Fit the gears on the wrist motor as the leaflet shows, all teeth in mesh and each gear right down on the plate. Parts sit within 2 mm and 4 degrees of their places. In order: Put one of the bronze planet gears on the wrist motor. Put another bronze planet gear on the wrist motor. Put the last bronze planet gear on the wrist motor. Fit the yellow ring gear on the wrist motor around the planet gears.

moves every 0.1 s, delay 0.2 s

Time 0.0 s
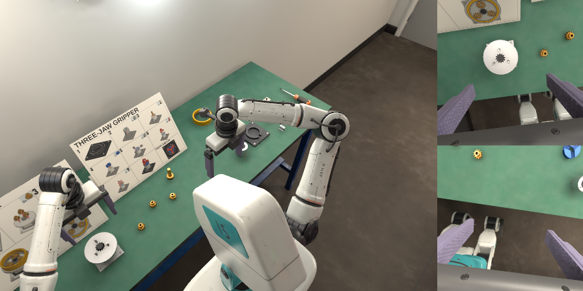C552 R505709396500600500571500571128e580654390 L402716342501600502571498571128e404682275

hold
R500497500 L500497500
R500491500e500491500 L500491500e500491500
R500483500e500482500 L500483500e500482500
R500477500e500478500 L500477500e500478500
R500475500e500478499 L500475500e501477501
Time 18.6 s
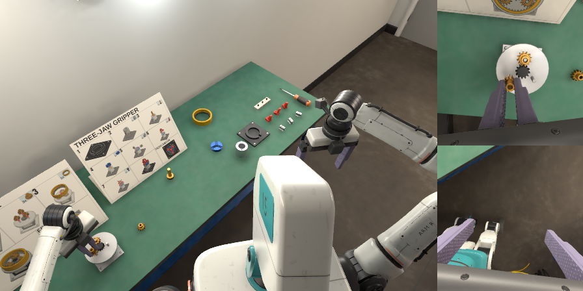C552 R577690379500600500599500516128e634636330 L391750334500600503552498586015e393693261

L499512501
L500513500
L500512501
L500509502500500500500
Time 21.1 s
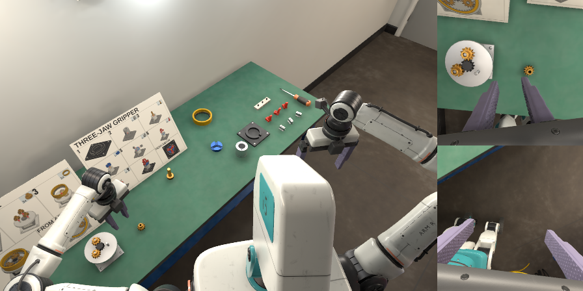C552 R577690379500600500599500516128e634635330 L416744360500600501552499586041e392683292

L512541511
L504540504
L500531501
L500520500
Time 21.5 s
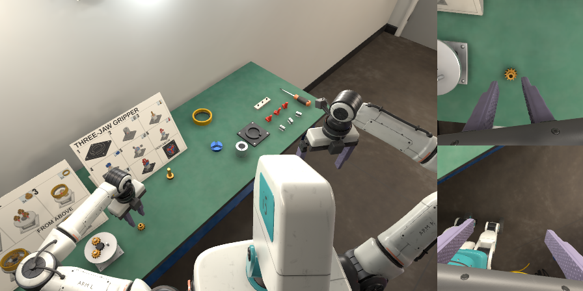C552 R577690379500600500599500516128e634635330 L422759366500600501552499586041e393685300

L500510500
hold
hold
hold
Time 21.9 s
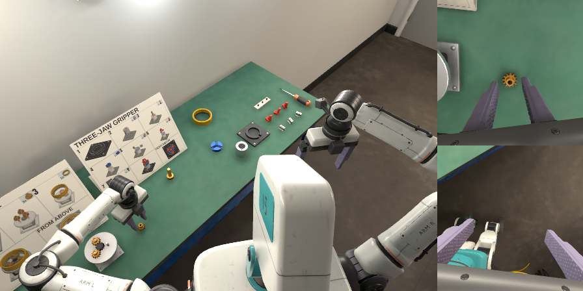C552 R577690379500600500599500516128e634635330 L422767366500600502552498586041e393688300

L501507500
L501513499
L500514499
L500512500
L500507500
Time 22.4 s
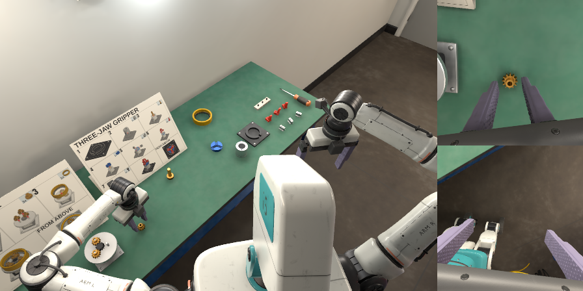C552 R577690379500600500599500516128e634635330 L422770366500600502552498586041e393689301

hold
hold
L500500500500500500460
hold
hold
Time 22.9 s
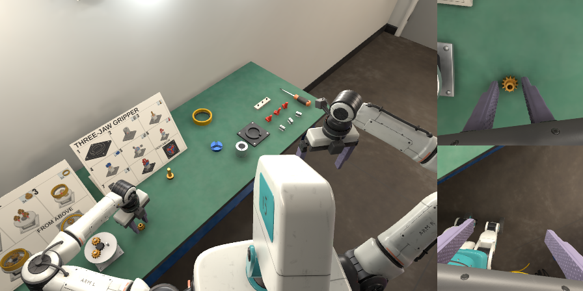C552 R577690379500600500599500516128e634635330 L422773366500600502552498586041e393689301

hold
hold
hold
hold
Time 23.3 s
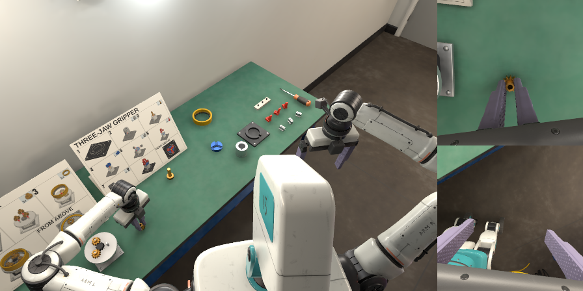C552 R577690379500600500599500516128e634635330 L422773366500600502552498586015e393689301

hold
L500488500
L499474499
L495462495500498500500
L491456491500495500500e497490483
L485455486500494500500e497491479
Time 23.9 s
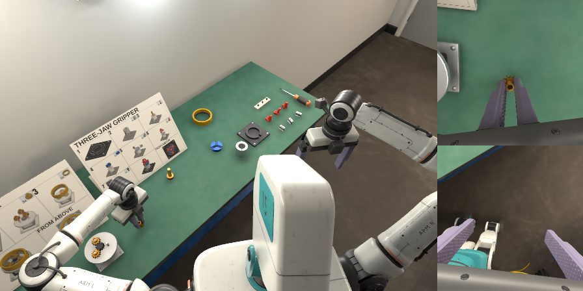C552 R577690379500600500599500516128e634635330 L421763365500600502551498586015e392687298

L481459481499494500500e497495476
L477464476499493500500e498498473
L474470473499493500500
L470482471500494500500
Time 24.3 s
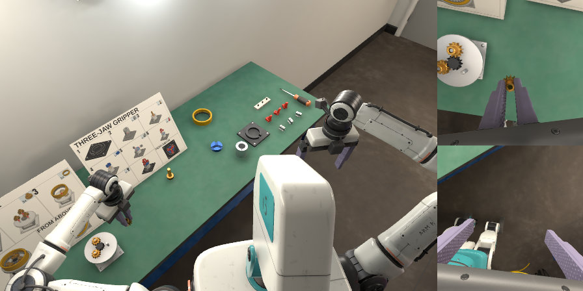C552 R577690379500600500599500516128e634635330 L415746359500600503543497590015e391685290

L467495470500494500500
L475511476499494500500
L485523484499496501500
L493523493499498501500
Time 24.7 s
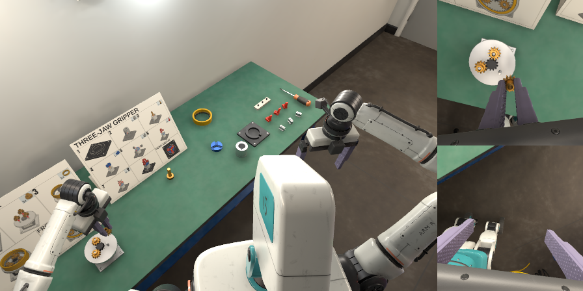C552 R577690379500600500599500516128e634635330 L401741346501600503534497594015e391688276

L499517498
L500509499
hold
L500500500
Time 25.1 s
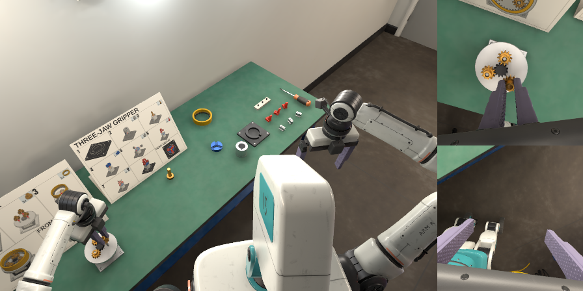C552 R577690379500600500599500516128e634635330 L399749343500600502532498595015e391690271

hold
L501500500
L503502500
L504505499
L503509499
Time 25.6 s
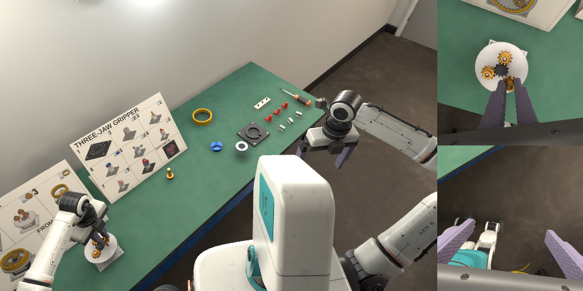C552 R577690379500600500599500516128e634635330 L399750343500600502532498595015e391691270

L501512499
L500512499
L500517499
L499518500
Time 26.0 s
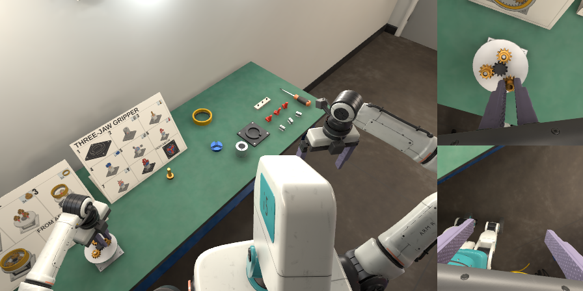C552 R577690378500600500599500516128e634635330 L400752343499600503532498595015e391691270

L498520500
L498521500
hold
hold
L498514500
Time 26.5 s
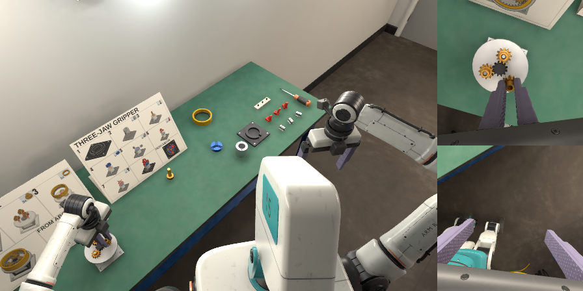C552 R578690378500600500599500516128e634635330 L400752343499600502531498595015e391691270

L499507500
L499502500
L499498500
L499497500
L500497500
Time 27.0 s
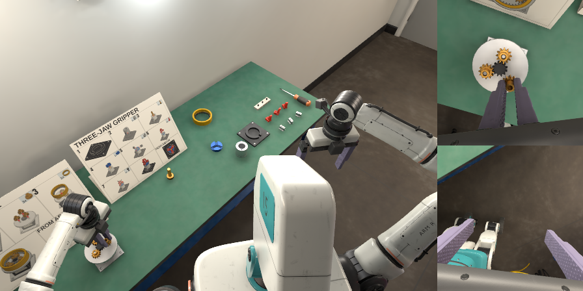C552 R577690379500600500599500516128e634636330 L400752343500600502532498595015e391691270

hold
hold
L498500500500499500500
L496502500
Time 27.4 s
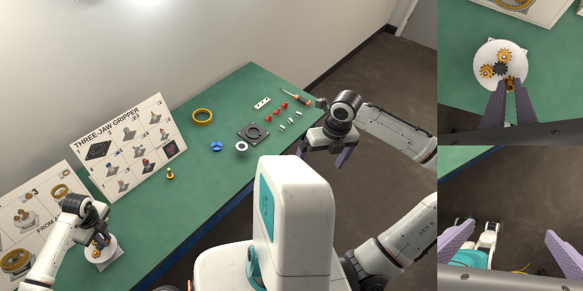C552 R577690379500600500599500516128e634635330 L400752343500600502532498595015e391691270

L496506499
L498510499
L499512499
L499517499
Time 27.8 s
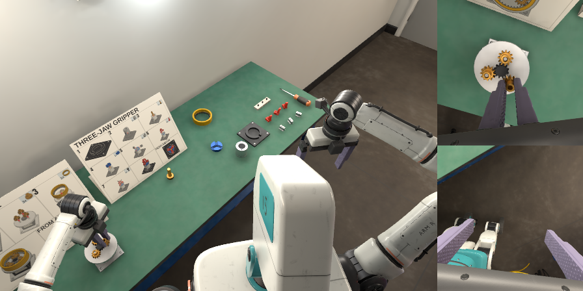C552 R577690379500600500599500516128e634635330 L399752343500600502531498595015e392691269

L499519499
L499521499
hold
hold
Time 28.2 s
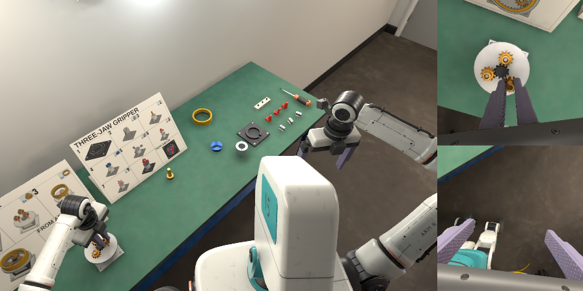C552 R578690378500600500599500516128e634635330 L399753343499600503531497595015e392691269

hold
L500514499
L500506500
L500500500
L500495500
